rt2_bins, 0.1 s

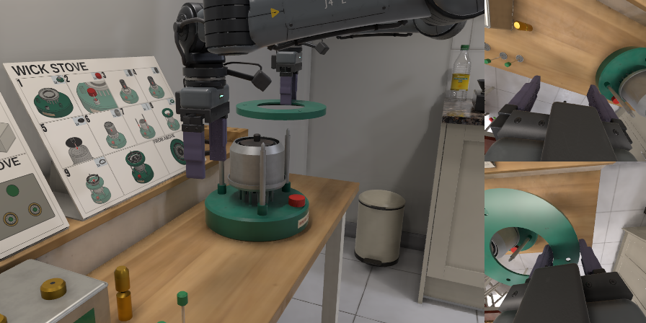R 315 -203 254, 0 -1 -100, 19 -98 1, 53. L 242 290 212, 0 0 -100, 24 -97 0, 94. Base. Camera -135 834 400, 48 -83 -27, -87 -50 0

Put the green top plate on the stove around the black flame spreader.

0 122 146 130 127 129 118 138 128 128 128 128 128 128 0 128 128 128
